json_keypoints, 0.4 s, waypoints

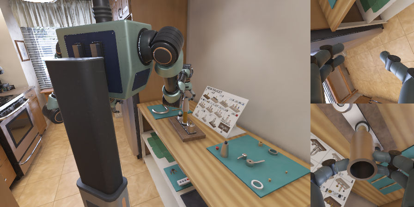R 597 -182 1103, 13 1 -99, -10 99 -1, 32, tips 0 -26 130, 12 23 131, -12 24 130. L 459 328 1035, 69 13 -72, -71 -8 -70, 60, tips 0 39 145, 12 -38 147, -12 -38 146. Base. Camera -434 -426 1498, 84 40 -37, 42 -91 -5
{"right": {"points": [581.9, -183.1, 1221.7, 599.7, -208.4, 1102.8, 594.4, -156.2, 1102.5], "thumb": [0.0, -26.3, 129.7], "index": [11.5, 22.9, 130.5], "middle": [-11.5, 23.7, 130.3]}, "left": {"points": [376.2, 312.8, 1120.8, 430.0, 324.5, 1006.9, 487.1, 331.2, 1062.8], "thumb": [0.0, 39.1, 145.3], "index": [11.5, -38.0, 146.8], "middle": [-11.5, -38.4, 146.4]}, "base": [0.0, 0.0, 0.000]}

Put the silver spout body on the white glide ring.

{"right": {"points": [582.1, -181.9, 1212.2, 599.3, -200.3, 1093.3, 595.5, -162.0, 1093.1], "thumb": [0.0, -17.0, 126.1], "index": [11.5, 15.7, 127.4], "middle": [-11.5, 15.5, 127.1]}, "left": {"points": [376.8, 312.9, 1121.8, 429.4, 324.5, 1007.3, 487.1, 331.5, 1062.6], "thumb": [0.0, 39.4, 145.3], "index": [11.5, -38.3, 146.7], "middle": [-11.5, -38.3, 146.4]}}
